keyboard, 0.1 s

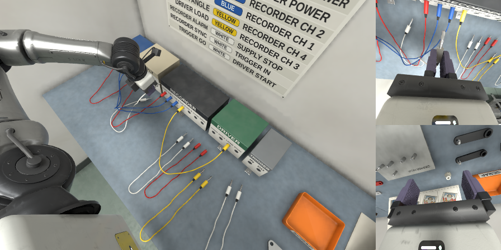R 437 554 -279, 0 100 0, -64 0 76, 94. L -147 490 414, 15 98 15, 71 0 -71, 12. Base. Head 50 62. Camera 1511, 0 88 47, 100 0 0

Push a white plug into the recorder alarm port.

L> d7 f5 s15 x12
